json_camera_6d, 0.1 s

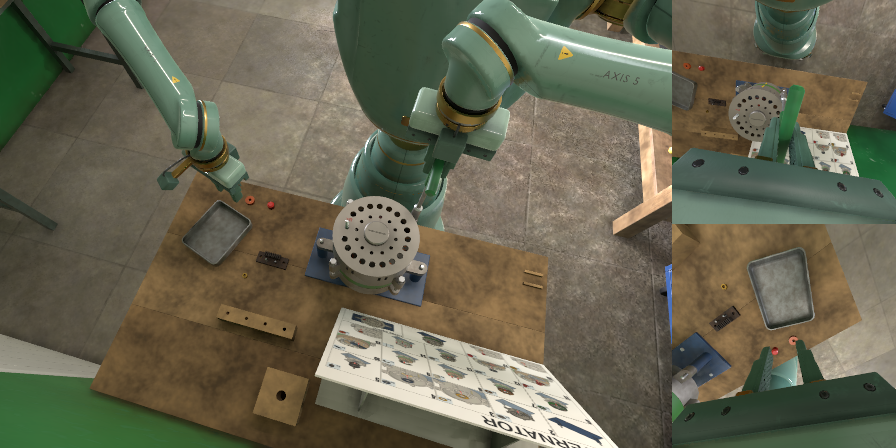R -220 -69 779, 0 40 91, -82 -53 23, 33. L 149 -85 561, -1 41 91, 94 31 -13, 14. Base. Camera 1574, 0 -41 -91
{"right": {"position": [-0.220, -0.069, 0.779], "rotation": [-0.578, 0.746, -0.331, -0.816, -0.529, 0.233], "gripper": 0.033}, "left": {"position": [0.149, -0.085, 0.561], "rotation": [0.339, -0.858, 0.385, 0.941, 0.312, -0.133], "gripper": 0.014}, "base": [0.000, 0.000, 0.000]}

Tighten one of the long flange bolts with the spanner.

{"right": {"position": [-0.220, -0.069, 0.779], "rotation": [-0.578, 0.746, -0.331, -0.816, -0.529, 0.233], "gripper": 0.033}, "left": {"position": [0.148, -0.086, 0.560], "rotation": [-0.134, -0.905, 0.404, 0.991, -0.119, 0.061], "gripper": 0.000}, "base": [0.000, 0.000, 0.000]}
